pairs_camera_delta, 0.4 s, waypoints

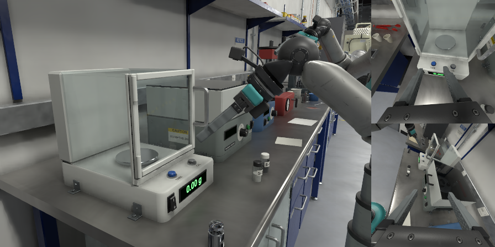R 391 -260 1011, -74 61 -30, -66 -55 52, 80. L 45 18 560, -69 61 39, 31 -23 92, 53. Camera 1238, -1 -97 -24

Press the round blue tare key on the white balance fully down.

R: position x=+0 y=+0 z=+0 | L: position x=+31 y=-18 z=-15 rotation rx=+0.0 ry=+0.2 rz=-0.3 grip=+27
